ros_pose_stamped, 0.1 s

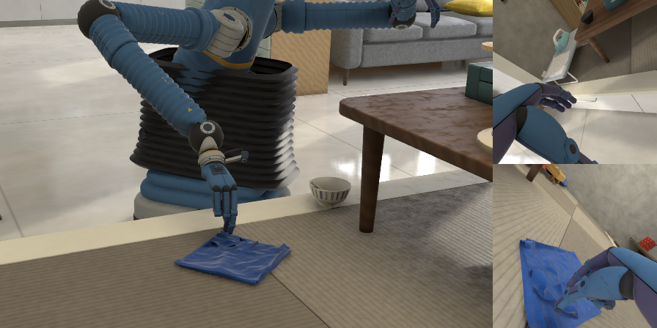R 434 -1011 47, 16 -20 -97, 58 -78 26, 11, tips 16 23 144, 15 62 143, 6 34 79, -9 32 70. L 703 -28 426, 0 0 -100, -100 0 0, 116, tips 15 27 139, 23 -111 142, 6 -111 142, -10 -112 137. Camera 993 -2520 749, -31 90 -32, 94 33 2
right_pose: {position: {x: 0.4341, y: -1.0110, z: 0.0471}, orientation: {x: 0.941, y: 0.312, z: 0.042, w: 0.122}}
right_gripper: {position: 0.0105}
right_thumb: {thumb_x: 0.0163, thumb_y: 0.0225, thumb_z: 0.1445}
right_index: {index_x: 0.0153, index_y: 0.0619, index_z: 0.1426}
right_middle: {middle_x: 0.0059, middle_y: 0.0341, middle_z: 0.0790}
right_ring: {ring_x: -0.0088, ring_y: 0.0315, ring_z: 0.0704}
left_pose: {position: {x: 0.7031, y: -0.0278, z: 0.4264}, orientation: {x: 0.707, y: -0.707, z: 0.000, w: 0.001}}
left_gripper: {position: 0.1162}
left_thumb: {thumb_x: 0.0152, thumb_y: 0.0268, thumb_z: 0.1388}
left_index: {index_x: 0.0230, index_y: -0.1109, index_z: 0.1422}
left_middle: {middle_x: 0.0060, middle_y: -0.1109, middle_z: 0.1421}
left_ring: {ring_x: -0.0105, ring_y: -0.1116, ring_z: 0.1374}

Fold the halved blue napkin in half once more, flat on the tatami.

right_pose: {position: {x: 0.4290, y: -1.0033, z: 0.0630}, orientation: {x: 0.947, y: 0.315, z: 0.019, w: 0.061}}
right_gripper: {position: 0.0098}
right_thumb: {thumb_x: 0.0150, thumb_y: 0.0209, thumb_z: 0.1437}
right_index: {index_x: 0.0153, index_y: 0.0615, index_z: 0.1426}
right_middle: {middle_x: 0.0060, middle_y: 0.0342, middle_z: 0.0808}
right_ring: {ring_x: -0.0088, ring_y: 0.0318, ring_z: 0.0706}
left_pose: {position: {x: 0.7032, y: -0.0278, z: 0.4262}, orientation: {x: 0.707, y: -0.707, z: 0.000, w: 0.001}}
